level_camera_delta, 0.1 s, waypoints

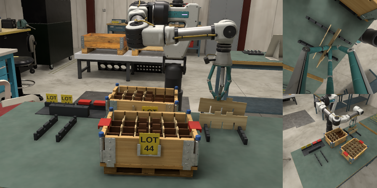R 343 370 1109, 0 100 0, 12 0 99, 1, tips 0 -9 199, 4 4 199, -5 4 199. Base. Camera 507, 1 31 95, 100 -2 0

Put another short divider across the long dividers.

R500458500500500500499t500509497i491494496m508494497 B500500500
